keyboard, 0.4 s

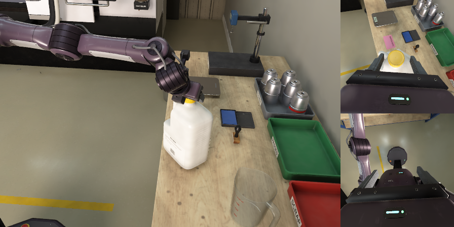R -368 134 590, 0 100 0, -7 0 -100, 110. L 79 523 777, 32 70 64, 90 -1 -44, 74. Camera 795, 2 61 79, 100 -3 0

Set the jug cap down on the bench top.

L> r4 w3 e25
